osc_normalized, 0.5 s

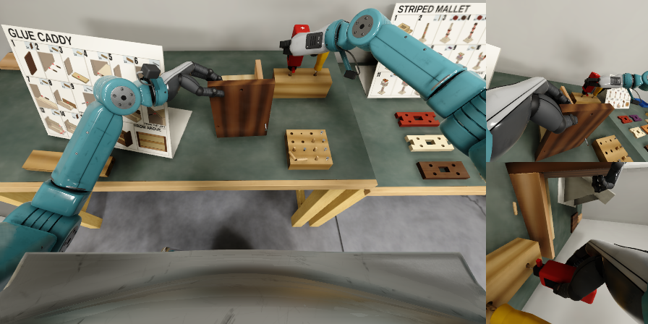R 715 -161 965, 77 0 -64, -1 100 0, 35, tips 14 20 124, 16 70 125, 3 70 125. L 527 56 993, -2 -90 -44, -100 0 4, 11, tips 15 -33 124, 20 -59 125, 4 -60 125. Base. Head 0 62. Camera 125 0 1365, 47 0 -88, 0 -100 0

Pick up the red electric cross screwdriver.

[0.000, 0.003, 0.025, -0.007, 0.002, 0.000, 0.58, 0.000, 0.000, 0.000, 0.000, 0.000, 0.000, 0.000, 0.000, 0.000, 0.000, 0.000, 0.000, 0.000, 0.000, 0.000, 1.00, 0.000, 0.000, 0.000, 0.000, 0.000, 0.000, 0.000, 0.000, 0.000, 0.000, 0.000, 0.000, 0.000, 0.000]
